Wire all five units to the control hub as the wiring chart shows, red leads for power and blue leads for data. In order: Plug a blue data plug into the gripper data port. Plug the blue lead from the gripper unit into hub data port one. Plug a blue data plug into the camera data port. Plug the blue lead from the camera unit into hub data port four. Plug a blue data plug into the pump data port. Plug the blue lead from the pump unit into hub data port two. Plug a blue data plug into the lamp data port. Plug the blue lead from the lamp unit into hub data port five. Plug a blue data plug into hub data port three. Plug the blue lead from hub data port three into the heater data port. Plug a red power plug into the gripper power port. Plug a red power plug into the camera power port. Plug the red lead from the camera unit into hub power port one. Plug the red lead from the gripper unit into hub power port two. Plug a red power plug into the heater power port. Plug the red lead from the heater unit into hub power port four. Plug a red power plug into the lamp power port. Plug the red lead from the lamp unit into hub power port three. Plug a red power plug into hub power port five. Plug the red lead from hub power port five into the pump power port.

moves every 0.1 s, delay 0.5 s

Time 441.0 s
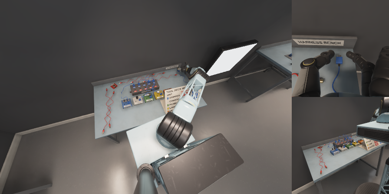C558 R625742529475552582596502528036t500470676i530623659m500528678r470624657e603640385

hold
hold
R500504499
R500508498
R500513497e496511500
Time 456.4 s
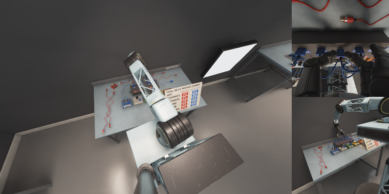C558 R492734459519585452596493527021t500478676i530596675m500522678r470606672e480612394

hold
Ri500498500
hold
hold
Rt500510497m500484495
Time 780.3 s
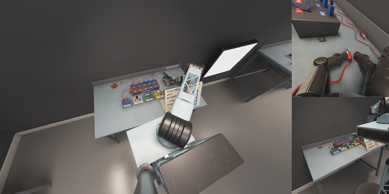C558 R560754474416547527517475595021t500510665i530625657m500554678r470627655e592628393

R500500499
hold
hold
hold
hold
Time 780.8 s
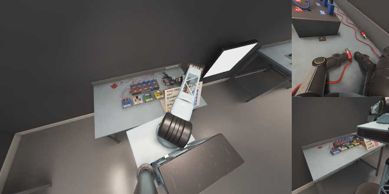C558 R560755474416547527517475595021t500511661i530625657m500554678r470627655e591629393

hold
R500500501
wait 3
Rm500486500
Rm500488501
Rm500489501
Rm500490501
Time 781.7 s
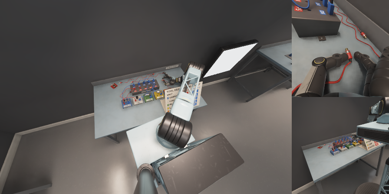C558 R560755474416547527517475595020t500511660i530625657m500554678r470627655e591629393

Rm500490501
Rt500498503m500489501
Rt500497505m500488500
Rt500497505
R499501499t500497505
Rt500497505
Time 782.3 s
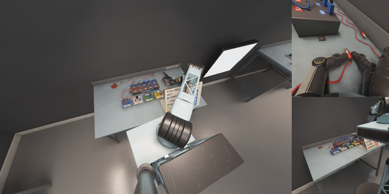C558 R560755474416547527517475595009t500511661i530625657m500543679r470627655e591629393

hold
hold
Rt500502494
Rt500502492
Rt500502493
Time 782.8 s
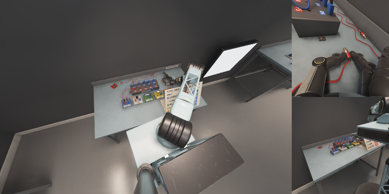C558 R560755474416547527517475595007t500508664i530625657m500539681r470627655e592629393

Rt500501496m500491499
Rm500493499
Rt500500497
hold
hold
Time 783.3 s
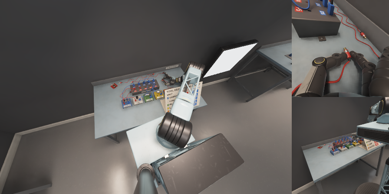C558 R560755474416547527517475595007t500509663i530625657m500539681r470627655e592628393

hold
Rt500506501
hold
hold
Rt500504500m500492499
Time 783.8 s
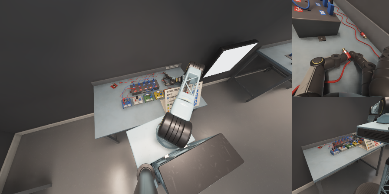C558 R560755474416547527517475595006t500508658i530625657m500537681r470627655e592629393

Rm500490498
Rm500489498
hold
hold
hold
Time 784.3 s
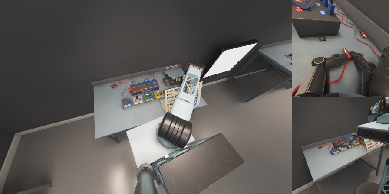C558 R560755474416547527517475595005t500510660i530625657m500539681r470627655e592629393

R500500500
R500499500
hold
R500498500
R500496500
R500495500
R500495500
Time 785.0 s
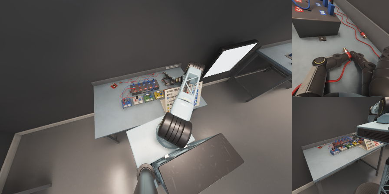C558 R560755474416547527517475595005t500511661i530625657m500539682r470627655e592628393

R500496500
R500497500
hold
hold
hold
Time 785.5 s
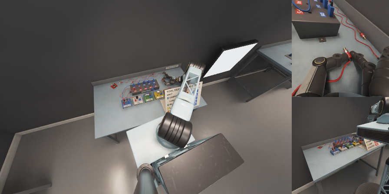C558 R560753474416547527517475595005t500511661i530625657m500539682r470627655e592627393

R499494500500500499500
R499487500501500498500
R499479500502499496500
R500475499502499495500
R499470499502499493500
R498469497503498491500e488452500
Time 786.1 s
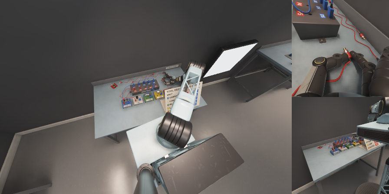C558 R560752474416547527517475595005t500511661i530625657m500539682r470627655e592626393

R496469497504498488500
R495471496505498487500
R494470496505497487500
R495470496505497487500
R495470497505498486500
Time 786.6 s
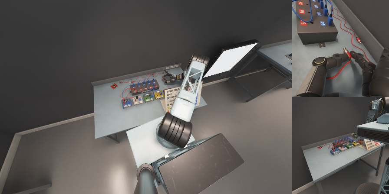C558 R560742473420552528514471595005t500511661i530625657m500539682r470627655e591610393

R495470496505498486500e476454490
R494470496505497486500
R494471496505497487500
R495473496505498488500
R496476496504498488500
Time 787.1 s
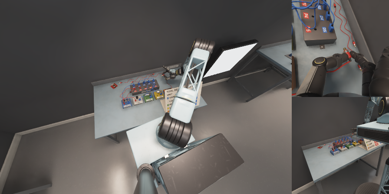C558 R558728472430565530504462592005t500511661i530625657m500539682r470627655e583584390

R496480497503498490500
R497485498503499493500
R499493499
R500498500500500499500
hold
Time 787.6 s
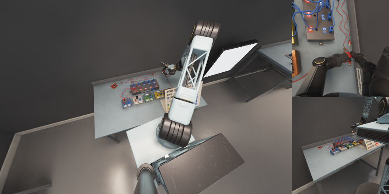C558 R556711470448578536489452587005t500511661i530625657m500539682r470627655e572560384

hold
hold
hold
hold
hold
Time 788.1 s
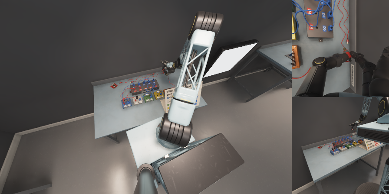C558 R554704469456581539483450585005t500511661i530625657m500539682r470627655e567552380

R500500499
R499501498500500499500
R498502497
R496503496501500499500
R496504494501500499500
R496504493501500498500
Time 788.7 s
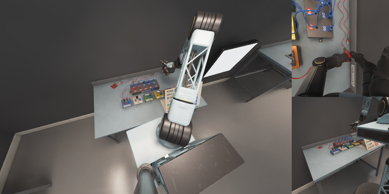C558 R555704469456581538483451585005t500511661i530625657m500539682r470627655e567552380

R496504494501500498500e506498498
R496505493501500498500
R496505492500500498500e509499496
R495505492500500498500
R495504493501500498500e511500495
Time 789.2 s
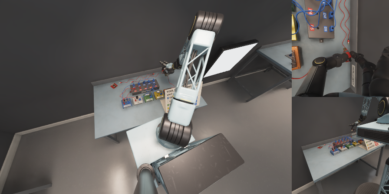C558 R553706467458582539482450585005t500511661i530625657m500539682r470627655e568552379

R496504493501500498500e513500495
R497504493501500498500e514501495
R497504494501500498500e515501495
R496503494501500498500e515502495
R496503494500500498500e516503494
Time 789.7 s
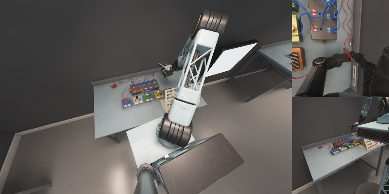C558 R551709464460583540480450584005t500511661i530625657m500539682r470627655e571551378

R497503494500500498500
R498503496e519505494
R498503496501500499500
R498502495
R498501495500500499500e520506493
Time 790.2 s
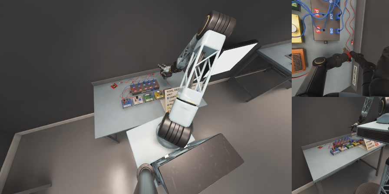C558 R549711460464584542478449583005t500511661i530625657m500539682r470627655e579552375

R496503495500500499500
R498504495500500499500
R499503496501500499500
R497501497501500499500
R499499497501500499500
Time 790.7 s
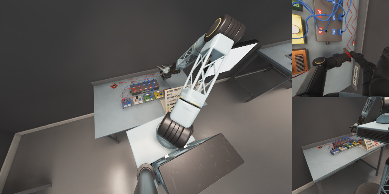C558 R548713457467584542477449583005t500511661i530625657m500539682r470627655e588555372

R498499496501500498500e520512491
R497501494501501497500
R497502493501501497500e517513493
R497502493502501497500e506505498
R495502493502500497500
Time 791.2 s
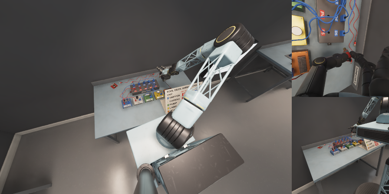C558 R547714455469585543476449583005t500511661i530625657m500539682r470627655e603562367

R493502491501500496500e494497503
R494502489502501494500e487492506
R491501488502501493500e481488509
R490500488502501493500e475484511
R492499490502500493500e468480512
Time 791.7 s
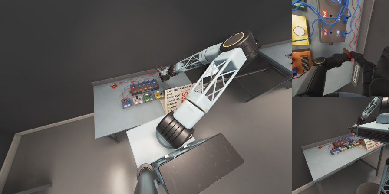C558 R545715452473585545474449582005t500511661i530625657m500539682r470627655e611567363

R492498493502500494500e464480512
R493497495502500494500e463480511
R493497495501500495500e463481511
R494497496501500496500e464482510
R494497497501500496500e464483508
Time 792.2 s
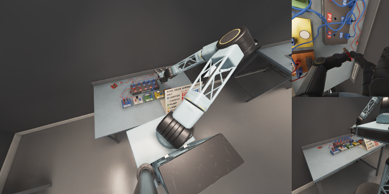C558 R542716447483586548470449581005t500511661i530625657m500539682r470627655e605563367

R494498496501500496500e464485507
R494497496501500496500e464486506
R494497497500499496500e466487505
R494496498500499496500e466488504
R493497498501500497500e467489504
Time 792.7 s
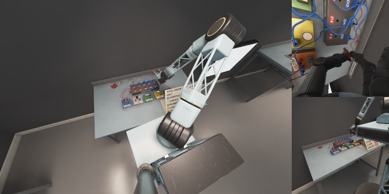C558 R538714444490585551465449579005t500511661i530625657m500539682r470627655e587554372

R493496498501500497500e467490503
R493496498501499497500e468491502
R493496498501499497500
R493496498501499497500e470493501
R494497498501499496500
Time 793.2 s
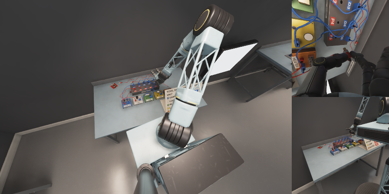C558 R535713443495585552461450578005t500511661i530625657m500539682r470627655e570547375

R492497498e470494500
R493496498500500497500
R493495499501499497500e472494498
R492496498501499497500
R492497498501499497500e475496498
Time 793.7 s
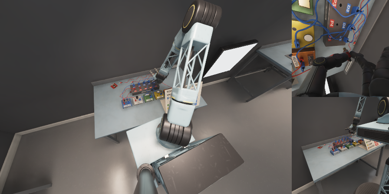C558 R532711442498584554458450576005t500511661i530625657m500539682r470627655e555543376

R493496499501499497500e475496497
R493496499501499498500e476496497
R493496498501499498500
R493496498501499497500e479496496
R493496498500498497500e479497496
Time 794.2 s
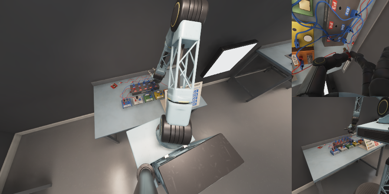C558 R528709441501583555454452574005t500511661i530625657m500539682r470627655e542540375

R492497498500498498500
R492497499501499498500e482498496
R494497499501499498500
R493496498501499498500e483497496
R494496498501499498500
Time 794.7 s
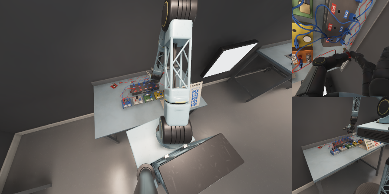C558 R524707440504582557450452572005t500511661i530625657m500539682r470627655e531538374

R494497499e485498496
R494498499500499499500
R495497498500499498500
R495497498501499498500
R495498499e490499497
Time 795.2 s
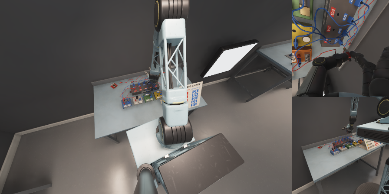C558 R521705439505581558446453570005t500511661i530625657m500539682r470627655e523536372

R496499499500499499500
R497498499
R497498499
R498499500501500500500
R498499500e494500499
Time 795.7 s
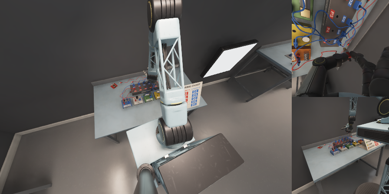C558 R518704439506581558444454569005t500511661i530625657m500539682r470627655e516535370

hold
R499499499500499499500
hold
R500500500500500500500
hold
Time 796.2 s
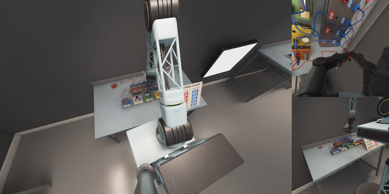C558 R516703438506581559443455568005t500511661i530625657m500539682r470627655e514535369

hold
R500504500500500499500
R499508500501499498500
R497513499502499496500
R497517499502500495500
R497520498502500494500
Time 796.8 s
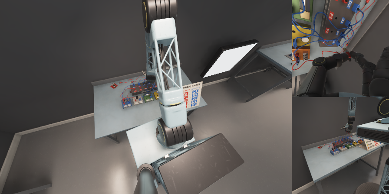C558 R515703438506580559442454568005t500511661i530625657m500539682r470627655e512535368

R497521498503499494500
R497521498503499493500
R497522498503499494500
R498522500502499495500
R501522501501500497500
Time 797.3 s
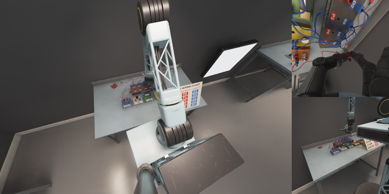C558 R515707438509579561440456566005t500511661i530625657m500539682r470627655e506540372

R503521502
R504520503
R504519504
R505517504e505517512
R504513503
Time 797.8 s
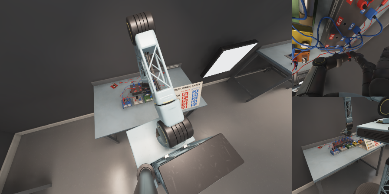C558 R514718437516575564434460564005t500511661i530625657m500539682r470627655e493553378

R503510503
R501505502
hold
hold
hold
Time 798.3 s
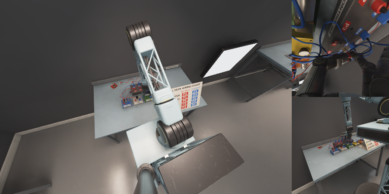C558 R516730439518574565434461564005t500511661i530625657m500539682r470627655e492564384

hold
R501501500
R501503500
R502505500
R502505501501500499500
R501504501
R500504500
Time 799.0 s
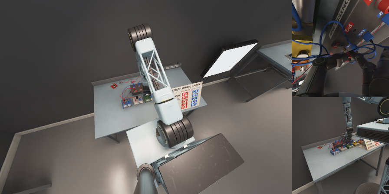C558 R516732440518574565434460564005t500511661i530625657m500539682r470627655e493566386

R500504500
hold
R500501500
R500501500
hold
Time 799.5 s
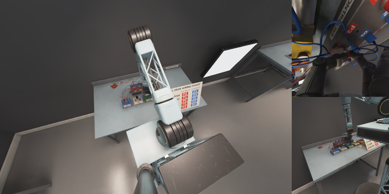C558 R517734440518574565433460563005t500511661i530625656m500539682r470627655e492569387

R500502501
hold
R500501500
R500501500
R500502500
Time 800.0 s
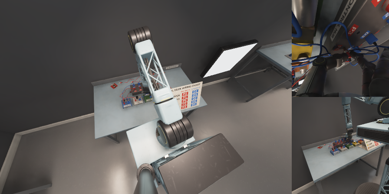C558 R517736440518573565433460563005t500511661i530625656m500539682r470627655e492570387

hold
R500500500
hold
hold
hold
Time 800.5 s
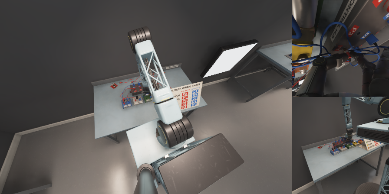C558 R517736440518573565433460563005t500511661i530625656m500539682r470627655e492571388

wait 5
R499501500
hold
hold
R500502500
hold
R500502500
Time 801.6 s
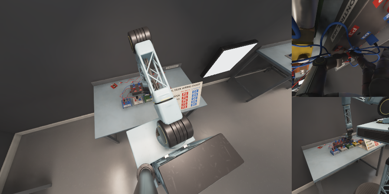C558 R517736440518573565433460563005t500511661i530625656m500539682r470627655e492571388

R500503500
hold
hold
R500500500
R500499500
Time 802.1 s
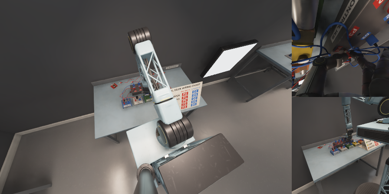C558 R517737440518573565433460563005t500511661i530625656m500539681r470627655e492571388

hold
hold
hold
hold
Rt500500499m500513500
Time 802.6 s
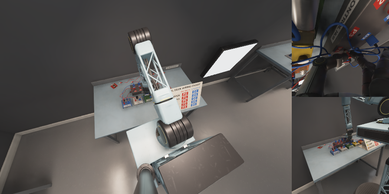C558 R517737440518573566433460563005t500511661i530625656m500539681r470627655e492571388

Rt500500499m500515500
Rt500500501m500517500
Rt500500501m500507500
Rm500498500
Rm500495500
Rm500495500
hold
